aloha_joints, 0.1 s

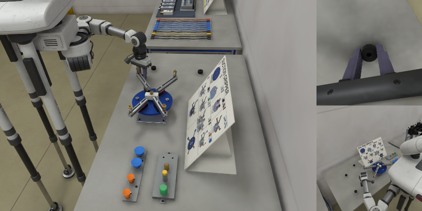R joints -104 93 91 139 89 87 -88, 503 183 18, 0 0 -100, -81 59 0, 28. Torso joints 610. Base. Camera 661 -1060 820, -5 77 -63, 100 2 -5
[-1.818, 1.624, 1.586, 2.420, 1.545, 1.520, -1.540, 0.25, 0.610, 0.000, 0.000, 0.000]

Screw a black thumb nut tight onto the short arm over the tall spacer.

[-1.822, 1.652, 1.520, 2.418, 1.477, 1.543, -1.535, 0.00, 0.610, 0.000, 0.000, 0.000]
